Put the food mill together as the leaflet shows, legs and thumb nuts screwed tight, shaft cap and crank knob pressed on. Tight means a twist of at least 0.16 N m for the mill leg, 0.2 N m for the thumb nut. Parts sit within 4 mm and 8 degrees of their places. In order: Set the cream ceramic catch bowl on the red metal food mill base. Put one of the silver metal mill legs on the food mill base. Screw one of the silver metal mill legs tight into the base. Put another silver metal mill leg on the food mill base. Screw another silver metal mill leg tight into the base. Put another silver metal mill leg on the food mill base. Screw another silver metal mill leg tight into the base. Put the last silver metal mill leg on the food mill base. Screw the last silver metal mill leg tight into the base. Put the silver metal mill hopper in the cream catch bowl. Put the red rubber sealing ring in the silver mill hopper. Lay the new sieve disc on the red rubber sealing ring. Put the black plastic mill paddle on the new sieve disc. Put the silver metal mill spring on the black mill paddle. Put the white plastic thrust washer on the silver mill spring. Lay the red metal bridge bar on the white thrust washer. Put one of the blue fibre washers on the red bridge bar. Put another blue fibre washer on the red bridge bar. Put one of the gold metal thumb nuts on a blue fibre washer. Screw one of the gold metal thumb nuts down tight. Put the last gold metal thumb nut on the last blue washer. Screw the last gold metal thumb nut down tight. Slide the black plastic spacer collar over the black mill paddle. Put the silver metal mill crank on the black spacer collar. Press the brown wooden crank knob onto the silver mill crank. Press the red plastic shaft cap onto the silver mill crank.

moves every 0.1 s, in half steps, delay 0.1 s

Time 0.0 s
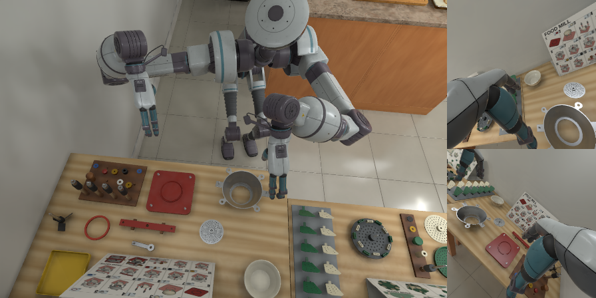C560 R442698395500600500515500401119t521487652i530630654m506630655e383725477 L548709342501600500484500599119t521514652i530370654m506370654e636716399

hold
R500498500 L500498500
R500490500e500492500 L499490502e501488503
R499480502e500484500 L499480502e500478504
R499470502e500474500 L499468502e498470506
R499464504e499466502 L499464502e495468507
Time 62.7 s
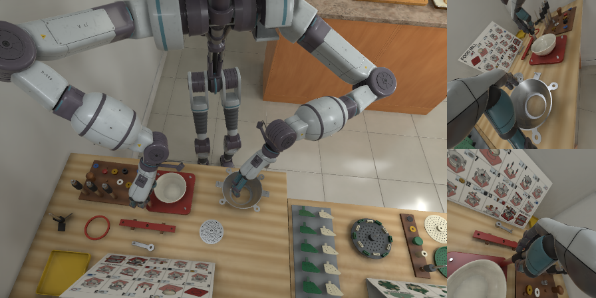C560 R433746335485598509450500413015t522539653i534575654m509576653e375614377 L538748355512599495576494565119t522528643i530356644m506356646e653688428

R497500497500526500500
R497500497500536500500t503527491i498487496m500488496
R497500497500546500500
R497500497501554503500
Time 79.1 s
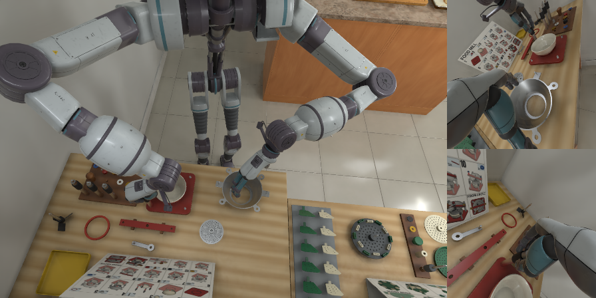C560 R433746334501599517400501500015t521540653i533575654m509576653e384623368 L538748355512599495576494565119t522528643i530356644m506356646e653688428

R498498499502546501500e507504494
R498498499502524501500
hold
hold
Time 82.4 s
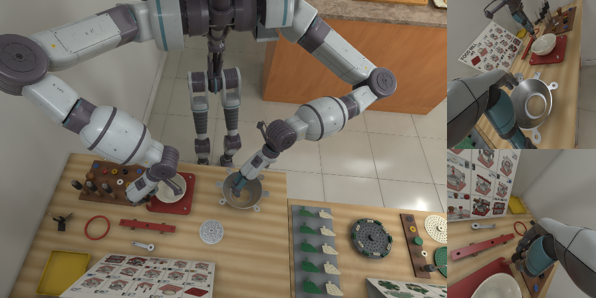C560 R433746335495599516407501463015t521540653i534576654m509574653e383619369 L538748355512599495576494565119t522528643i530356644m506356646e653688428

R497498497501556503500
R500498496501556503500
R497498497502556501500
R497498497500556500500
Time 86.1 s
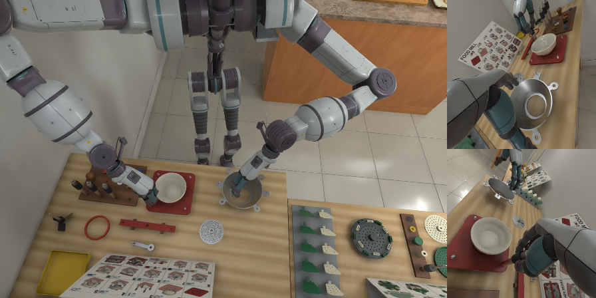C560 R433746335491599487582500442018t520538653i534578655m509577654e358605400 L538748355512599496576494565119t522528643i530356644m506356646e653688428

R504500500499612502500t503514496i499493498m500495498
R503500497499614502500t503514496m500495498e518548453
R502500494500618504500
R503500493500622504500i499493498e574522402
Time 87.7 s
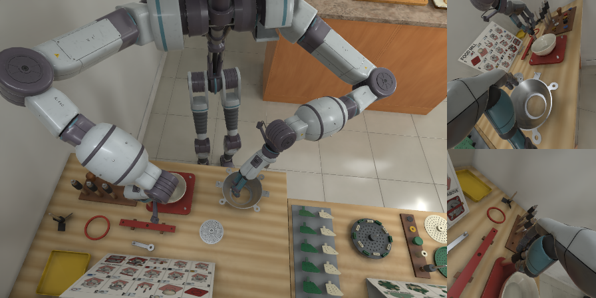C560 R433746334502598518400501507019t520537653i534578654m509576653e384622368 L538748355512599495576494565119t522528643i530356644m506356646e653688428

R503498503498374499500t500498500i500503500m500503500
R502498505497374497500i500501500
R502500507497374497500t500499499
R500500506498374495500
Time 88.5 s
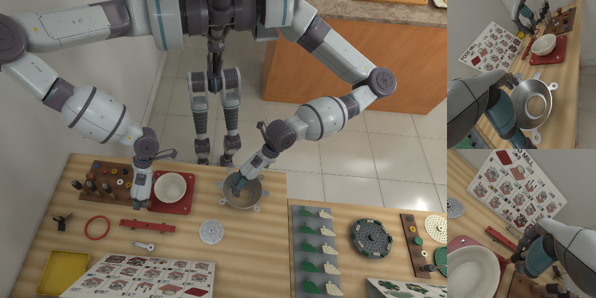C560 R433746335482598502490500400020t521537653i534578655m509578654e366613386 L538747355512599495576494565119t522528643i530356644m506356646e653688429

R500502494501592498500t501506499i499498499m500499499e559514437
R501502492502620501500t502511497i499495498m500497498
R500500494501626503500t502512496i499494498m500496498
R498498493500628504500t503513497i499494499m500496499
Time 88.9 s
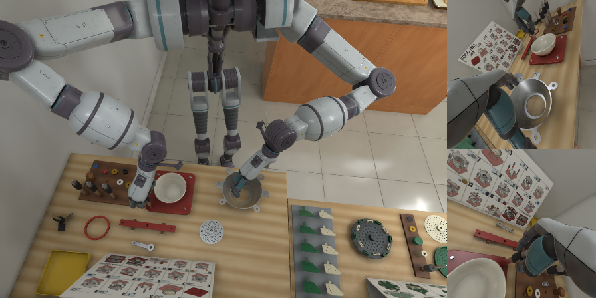C560 R433746335488599512435501424017t520539653i534577654m509576653e377617374 L538748355512599496576494565119t522528643i530356644m506356646e653688428

R498498493502628505500
R496498494503628503500
R498498495503620503500
R497498497503578503500t506513497
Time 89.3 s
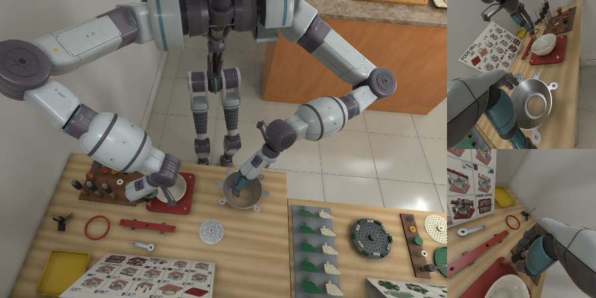C560 R433746335501599516400501501016t517539653i534576654m509575653e384622367 L538748355512599495576494565119t522528643i530356644m506356646e653688428

R499498497504534501500t507512497
Rt507511497
Rt508510497i499497498
R500500500500500500500i499497499
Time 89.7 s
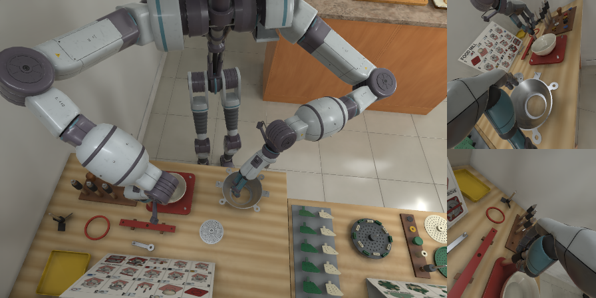C560 R433746334505598517403500525016t518539653i534576654m509577654e385623367 L538748355512599495576494565119t522528643i530356644m506356646e653688428

R500500500500502500500t503505499i500498499m500498499
R499498497500504500500t498500500i500499500m500499500e495506502
R499500497500478500500t498499500i500500501m500501500e497500503
R500500500498430499500i500501500
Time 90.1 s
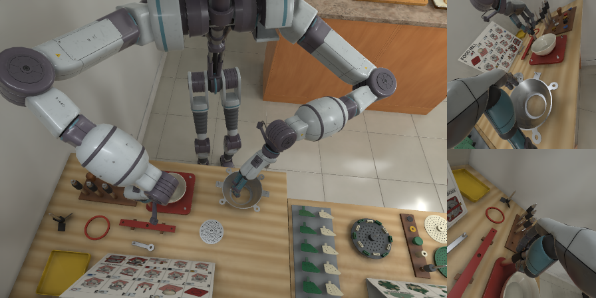C560 R433746334504598517402500521019t518538653i534577654m509577654e384624367 L538748355512599496576494565119t522528643i530356644m506356646e653688428

R504500501498392499500t499500500m500501500
R504500506498376499500t499500500i500502500m500501500
R504500506499374497500t499498500i500503500m500503500e460472538
R502500507499374497500
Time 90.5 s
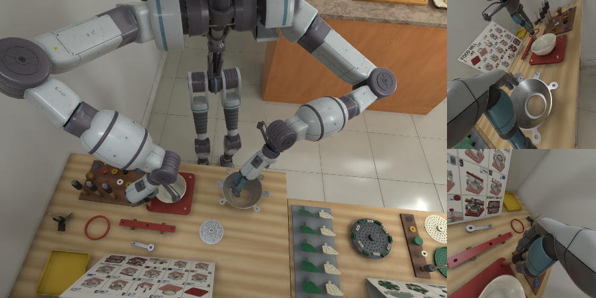C560 R433746334491598515416501445022t517536653i534579654m509579654e382617371 L538748355512599496576494565119t522528643i530356644m506356646e653688428

R500500506497398497500t504502500i500497500m500496500
R500500506497442497500t504502500m500496500
R501500503499478497500m500496500
Rt501505499
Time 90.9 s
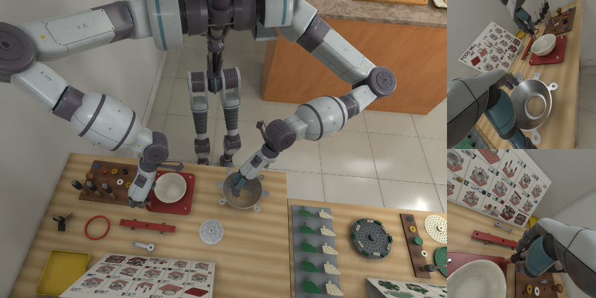C560 R433746335485598509451501413020t521536653i534578655m509576654e374615378 L538748355512599495576494565119t522528643i530356644m506356646e653688429

Rt502514497i499494498m500496498
Rt502518495i498492497m499493497
Rt503519494i498491497m499492496
Rt503520493i498490497m499491496
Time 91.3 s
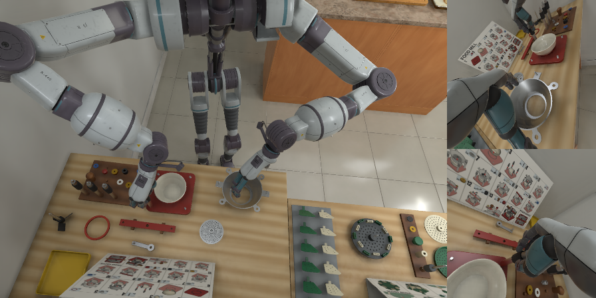C560 R433746335485599509451501413016t521540653i534576654m508576654e373615378 L538748355512599495576494565119t522528643i530356644m506356646e653688428

R499498497500506500500t503521493i498489497m500490496
R500498496500512500500t503524492i498488496m500489496
R500498496499520502500t504527490i498486495m500488495
R501498498499530502500
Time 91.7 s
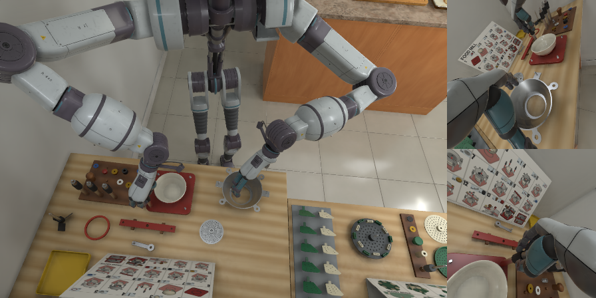C560 R433746335486599510445501416015t520540653i534575654m509575654e375615377 L538748355512599495576494565119t522528643i530356644m506356646e653688428

R499500497500542500500i498488496
R500498496502550501500
R499498497502554501500
R499498497501554503500
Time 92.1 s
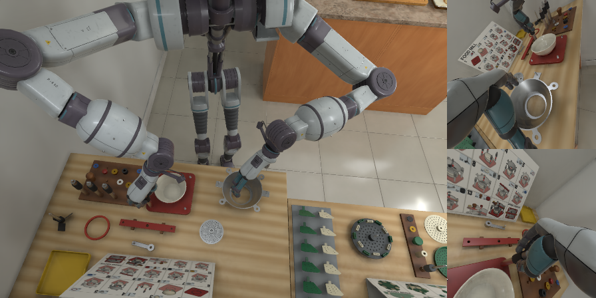C560 R433746334490599514422501437014t516540652i534574654m509576654e379617372 L538748355512599495576494565119t522528643i530356644m506356646e653688428

R499498497501544503500t510528490
R498498499501530503500
R498498499502522501500t513528490m499487494
R498498499500520500500
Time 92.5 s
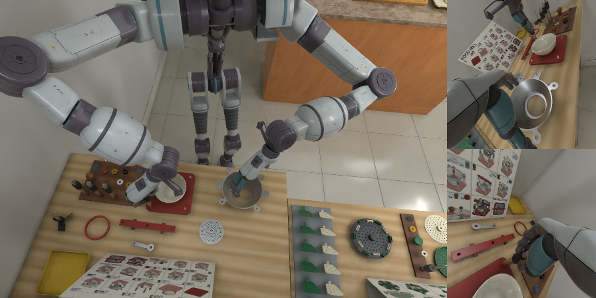C560 R433746334493599515410500457014t514540652i534573653m509576654e383619370 L538748355512599495576494565119t522528643i530356644m506356646e653688428

R500500500500498500500
Rt514528490
hold
hold
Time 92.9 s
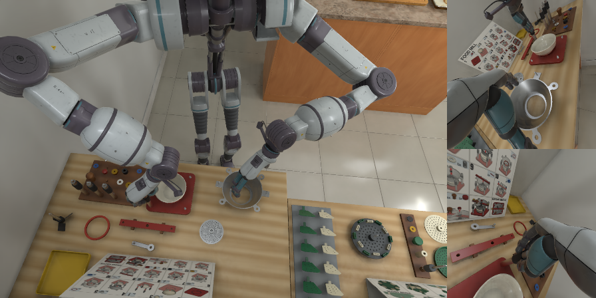C560 R433746334493599515410500456014t516540652i534573654m509575654e383619370 L538748355512599495576494565119t522528643i530356644m506356646e653688428

Rt514528490
Rt511522493i498492497m499490496
Rt504507498i499497499m500497498
R499498497502500501500t500499500i500501500m500501500
R500498500502472501500
R502500501500440500500i500501500m500501500
R501500503498418499500t501500500i500501500m500501500
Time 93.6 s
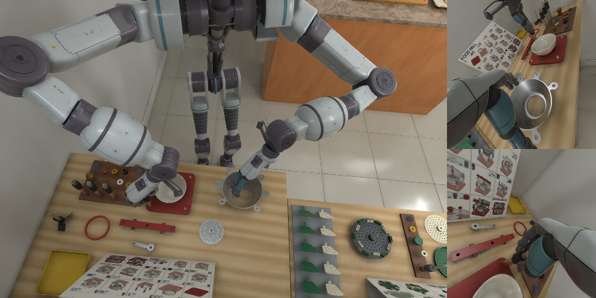C560 R433746334490598515416500445018t515537653i534575654m509577654e381617371 L538748355512599496576494565119t522528643i530356644m506356646e653688428

R500500504499414497500t500499500i500503500m500503500
R500498506499414497500t500498499i500503500m500504500
R498500506499420497500t505501500i499500501m500500501
R499500504499444497500i499498501m500496501
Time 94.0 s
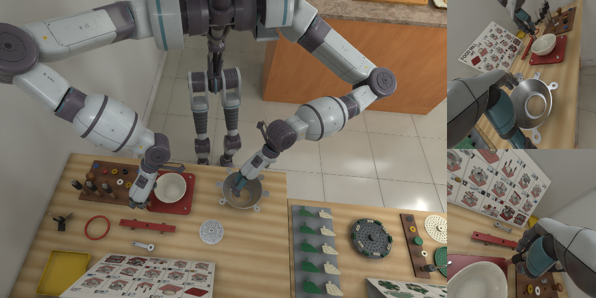C560 R433746334483598507460500408023t516535652i534578654m509580654e371614380 L538748355512599495576494565119t522528643i530356644m506356646e653688429

R499502502501474498500t505500501i499497501
R502500501501492498500i500499500m500498500
Rt502511498i499494498m499496498
Rt502520494i499491496m499493496
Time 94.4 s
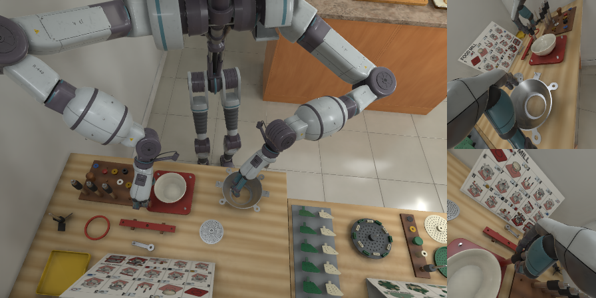C560 R433746335483598504478500402020t521535653i534576655m509576655e368614384 L538748355512599495576494565119t522528643i530356644m506356646e653688429

Rt502517495i499492497m499494497
Rt502518495i499491497m500493497
R498498499500504500500t502521493i498490496m500492496
R500500500500508500500t502522493i498488496m500490496
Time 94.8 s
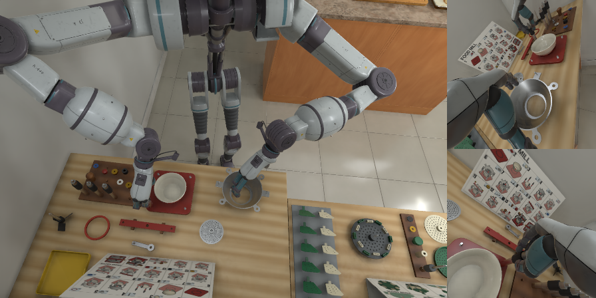C560 R433746335483598504478500402016t521539653i534575654m509575654e368614384 L538748355512599495576494565119t522528643i530356644m506356646e653688428

R500500500500516500500m499490496
R501498498499524502500t503524492i498487496m499489496
R499500497499534502500t504526491m499488495
R499500497499540502500t505529489i497486495m499487494
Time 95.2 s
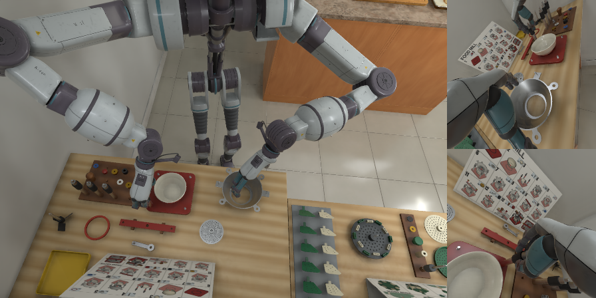C560 R433746335484598506466500406015t520539653i534574654m509575654e371615380 L538748355512599495576494565119t522528643i530356644m506356646e653688428

R499500497502542501500t506532488i496485495m499486494
R499500497502544501500t508532488
R498498499502544501500
R496498500501544503500t512532488i498488495
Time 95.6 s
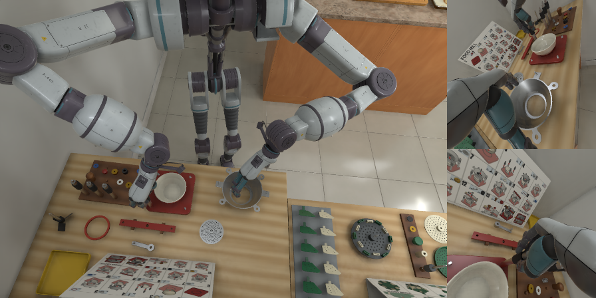C560 R434746334487599510440500420014t515539652i533571654m509575654e376616375 L538748355512599495576494565119t522528643i530356644m506356646e653688428

R497498501501538503500
R499498502500496500500t515533488m499485493
hold
R499498502t517532488
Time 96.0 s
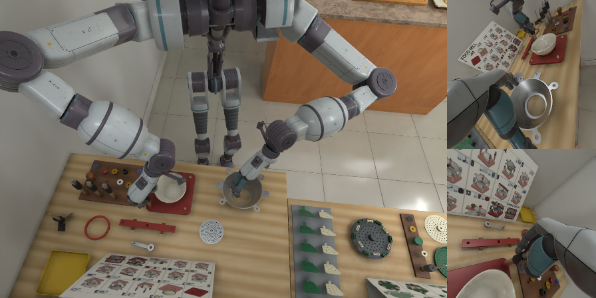C560 R433746334488599511433500426013t514539652i535570653m509575654e377617375 L538748354512599496576494565119t522528643i530356644m506356646e653688428

hold
hold
hold
Lt500499501i498502502m500506501
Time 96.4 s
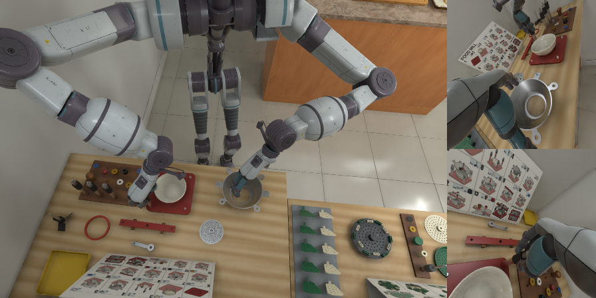C560 R433746334488599511434500425013t515540652i535571653m509575654e377617375 L538748355512599495576494565119t522528643i530356644m506356646e653688428

Rt516532487i496487495 Lt500495504i496506505m500534501
Lt502490507i493511507m501574478
Rt517532487 Lt503487507i493512506m502577454
Lt500490505i495510504m502549450
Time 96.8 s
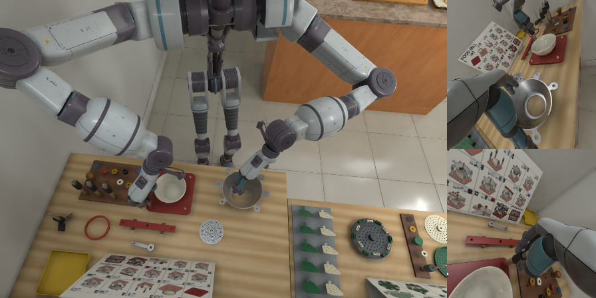C560 R433746334488599511434500425013t515540652i535571653m509575654e377617375 L538748355512599495576494565113t522522649i525363650m506414637e653688428

Li498505502m502517473
Rt518533487 Lm501503492
Lm500502495
Rt515526491i497489496m499488494 L496500499t499494501i500501500
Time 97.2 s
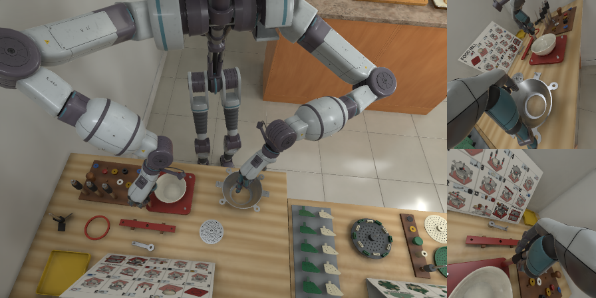C560 R433746334488599511434500425013t516540652i535571653m509575654e377617375 L538748355512599495576494565085t522514652i521371653m509444598e653688428

Rt506510498i499496499m500495498 L473494498500504500500t500491501i500504501m500501496
Rt500499500i500501500m501500500 L444486495501510503500t500489501i500507501
Rm500501500 L412480494501516503500t500489500i500507500
Ri500501500 L393480495501520503500t500489500i500506499
